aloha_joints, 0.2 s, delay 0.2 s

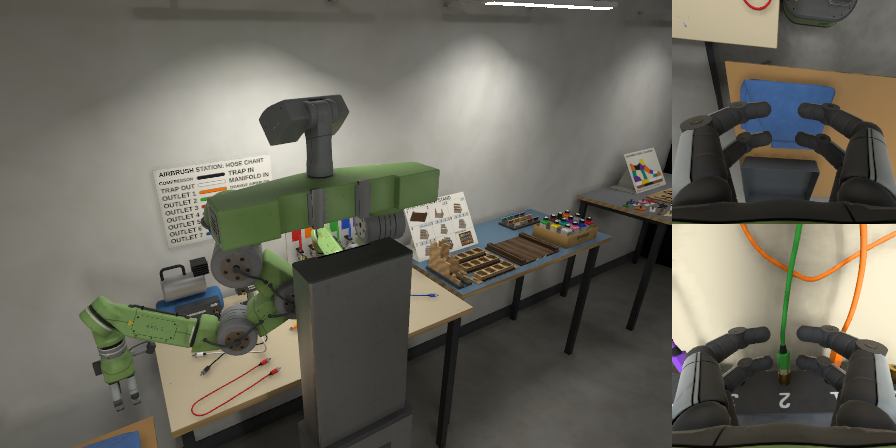R joints 8 27 17 49 142 114 44, 604 -273 48, 0 0 -100, 0 100 0, 25, tips 18 -21 131, 18 21 131, -18 21 131, -18 -21 131. L joints 72 -48 94 66 60 -148 -7, 183 500 193, 0 0 -100, -100 -7 0, 26, tips 18 21 131, 18 -21 131, -18 -21 130, -18 21 131. Torso joints 835. Base. Camera -754 381 982, 81 -43 -39, -48 -88 -3
[1.250, -0.831, 1.644, 1.158, 1.052, -2.584, -0.128, 0.20, 0.018, 0.021, 0.131, 0.018, -0.021, 0.131, -0.018, -0.021, 0.130, -0.018, 0.021, 0.131, 0.143, 0.477, 0.294, 0.863, 2.481, 1.998, 0.766, 0.20, 0.018, -0.021, 0.131, 0.018, 0.021, 0.131, -0.018, 0.021, 0.131, -0.018, -0.021, 0.131, 0.835, 0.000, 0.000, 0.000]

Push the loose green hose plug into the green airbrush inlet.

[1.251, -0.832, 1.645, 1.158, 1.053, -2.584, -0.129, 0.20, 0.018, 0.022, 0.131, 0.018, -0.021, 0.131, -0.018, -0.021, 0.130, -0.018, 0.021, 0.130, 0.153, 0.300, 0.458, 1.019, 2.356, 2.214, 0.693, 0.20, 0.018, -0.021, 0.131, 0.018, 0.021, 0.130, -0.018, 0.021, 0.131, -0.018, -0.021, 0.131, 0.835, 0.000, 0.000, 0.000]
